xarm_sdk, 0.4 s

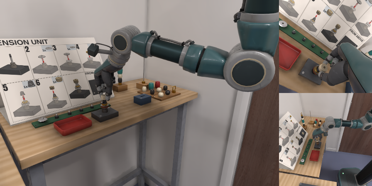R 487 -197 932, 0 0 -100, 98 -19 0, 9, tips 15 29 124, 15 63 126, 6 43 74, -10 40 66, -21 39 60. Base. Camera 26 254 1154, 54 -78 -31, -82 -57 2
arm.set_servo_cartesian([486.8, -197.3, 932.1, -179.8, 0.1, 78.9])
arm.set_gripper_position(83)
arm.move_thumb(15.0, 28.9, 124.3)
arm.move_index(15.1, 63.3, 125.7)
arm.move_middle(6.2, 43.2, 74.1)
arm.move_ring(-10.0, 40.0, 66.1)
arm.move_little(-21.4, 39.1, 59.7)
base.move(0.0, 0.0, 0.0)

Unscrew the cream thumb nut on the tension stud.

arm.set_servo_cartesian([486.5, -196.9, 931.8, -179.8, 0.0, 79.0])
arm.set_gripper_position(0)
arm.move_thumb(16.0, 39.1, 121.3)
arm.move_index(17.1, 49.0, 121.8)
arm.move_middle(6.3, 43.3, 68.8)
arm.move_ring(-9.9, 40.0, 60.8)
arm.move_little(-20.0, 39.2, 54.3)
base.move(-0.1, 0.0, 0.0)
